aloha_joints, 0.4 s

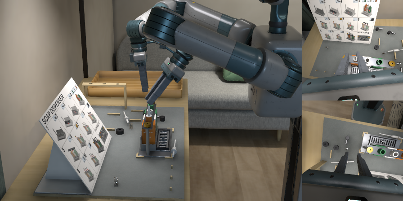R joints 110 37 -108 106 -70 84 63, 554 -185 1025, -13 0 -99, -2 100 0, 33. L joints 117 15 -106 134 -105 92 -47, 516 61 1065, 59 16 -79, 25 -97 -1, 28. Torso joints 702. Base. Camera 406 1586 1661, 6 -93 -37, -100 -7 -1
[2.037, 0.264, -1.852, 2.346, -1.839, 1.600, -0.818, 0.22, 1.921, 0.643, -1.885, 1.846, -1.217, 1.460, 1.102, 0.26, 0.702, 0.000, 0.000, 0.000]

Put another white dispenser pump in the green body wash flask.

[2.017, 0.572, -1.778, 2.226, -1.541, 1.473, -1.261, 0.27, 1.830, 0.542, -1.856, 1.723, -1.277, 1.566, 0.494, 0.25, 0.702, 0.000, 0.000, 0.000]
